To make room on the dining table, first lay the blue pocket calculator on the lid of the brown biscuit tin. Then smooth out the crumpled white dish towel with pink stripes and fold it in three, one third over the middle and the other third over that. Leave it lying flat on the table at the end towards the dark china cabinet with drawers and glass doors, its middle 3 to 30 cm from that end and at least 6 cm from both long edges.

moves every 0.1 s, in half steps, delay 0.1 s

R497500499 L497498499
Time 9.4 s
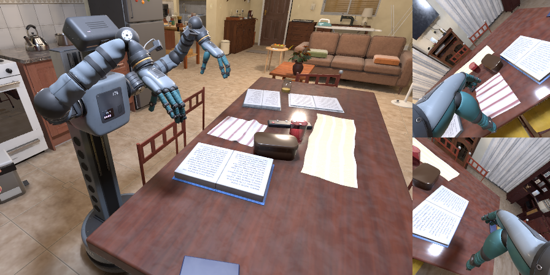C531 R471575412500600500587500451096t515488623i521606624m504606625r487607622l472604602e401562392 L508574516500600500413500549096t515512623i521394624m504394625r487393622l472396602e458569570

hold
R500502504504500498500
R503504512510500498500
R508508518515500495500e502504499
R513512525522502495500e499504498
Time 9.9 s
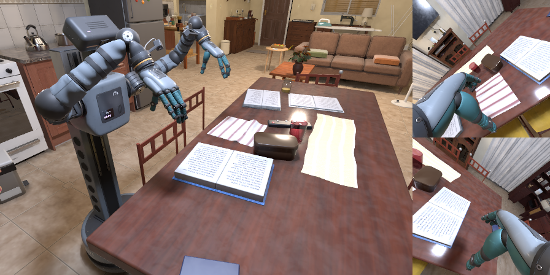C531 R472576414501600505587502451096t515488623i521606624m504606625r487607622l472604602e401562392 L508574516500600500413500549096t515512623i521394624m504394625r487393622l472396602e458569570

R516512530530502493500e501506497
R519512537536504492500e500508496
R521512546543506494500e502512495
R522510554552508494500e502514495 L496500500
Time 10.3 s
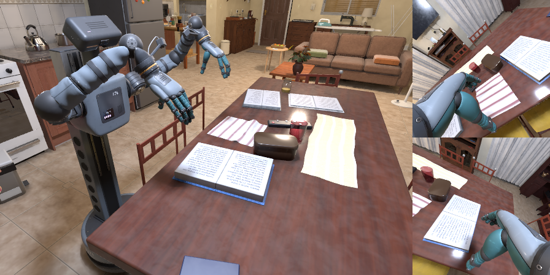C531 R477579423506596528586509450096t515488623i521606624m504606625r487607622l472604602e401563391 L508574516500600500413500549096t515512623i521394624m504394625r487393622l472396602e458569570

R524504557558512493500e502514495
R524496557566516496500e501516493
R526488556574518499500e501516493
R528480553580522503500e501518493
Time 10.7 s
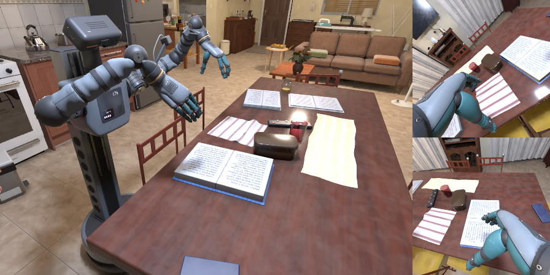C531 R483578437514572568582530451096t515488623i521606624m504606625r487607622l472604602e401566390 L507574516500600500413500549096t515512623i521394624m504394625r487393622l472396602e458569570

R531470543587526507500e501520493
R534462531594530513500e501520493
R537456514600534518500e499522492
R542452492604538521500e499522492
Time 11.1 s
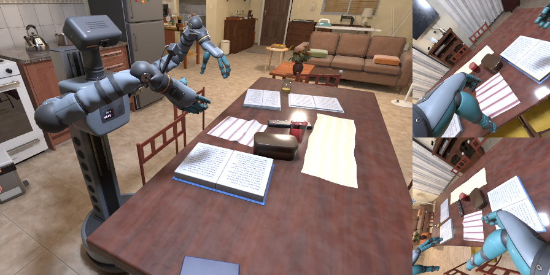C531 R492569447529516594569564468096t515488623i521606624m504606625r487607622l472604602e400570388 L507574516500600500413500549096t515512623i521394624m504394625r487393622l472396602e458569570

R549454467610540525500e499524492
R552460441614542529500e499526492 L497498499
R554476416617544530500e497522493
R552492393620546531500
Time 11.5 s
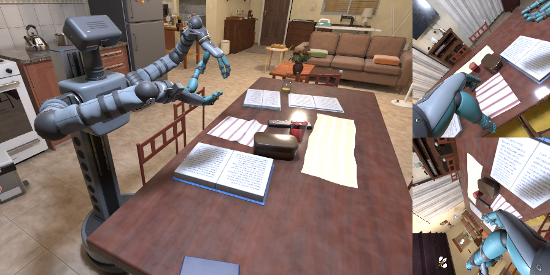C531 R504558437559453565550585516096t515488623i521606624m504606625r487607622l472604602e400574386 L508574516500600500413500549096t515512623i521394624m504394625r487393622l472396602e458569570

R548510368621548531500
R540524346625552529500
R530532328627556524500
R513532321625558514500
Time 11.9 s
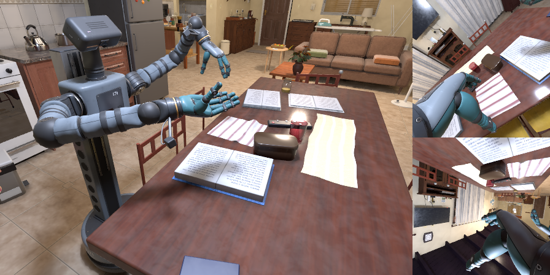C531 R516561403581445482551554567096t515488623i521606624m504606625r487607622l472604602e399579385 L508574516500600500413500549096t515512623i521394624m504394625r487393622l472396602e458569570

R498536325617556506500
R484542338610556501500e511514504
R470552356607554498500
R460566378604552497500
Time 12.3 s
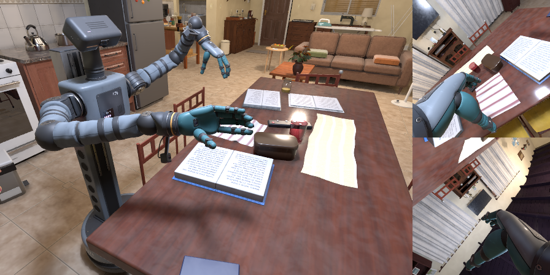C531 R514572363560494420580495560096t515488623i521606624m504606625r487607622l472604602e399581385 L508574516500600500413500549096t515512623i521394624m504394625r487393622l472396602e458569570

R455572400599550495500
R453578425592548495500e510504507
R454580446586544496500e511500506
R454576466580542497500e511504506
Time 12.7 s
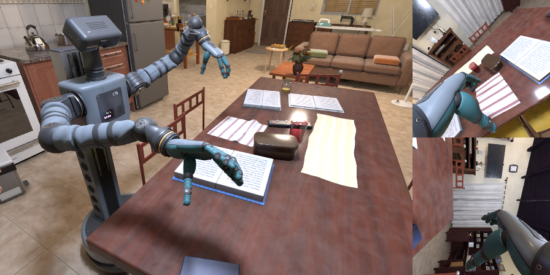C531 R503591342529554421593464510096t515488623i521606624m504606625r487607622l472604602e400583385 L508574516500600500413500549096t515512623i521394624m504394625r487393622l472396602e458569570

R454572481576540498500e510506507
R458566495570536499500e511502506
R463556506562530501500
R468548512555528499500
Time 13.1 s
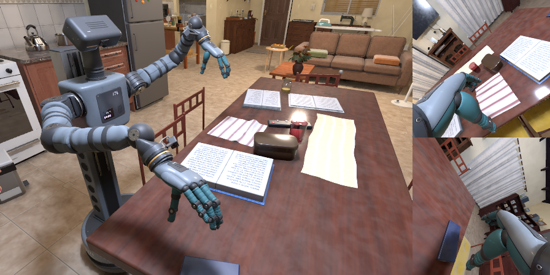C531 R493608340513589457588470463096t515488623i521606624m504606625r487607622l472604602e401584386 L507574516500600500413500549096t515512623i521394624m504394625r487393622l472396602e458569570

R474540516548524500500
R478532519542520501500
R481524517533516500500
R484516514525512502500e507498506
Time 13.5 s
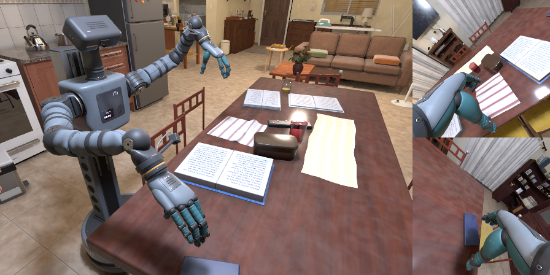C531 R488617345508599489579487441096t515488623i521606624m504606625r487607622l472604602e402585386 L507574516500600500413500549096t515512623i521394624m504394625r487393622l472396602e458569570

R487510510518508501500e508494503
R493504508511506500500
hold
hold
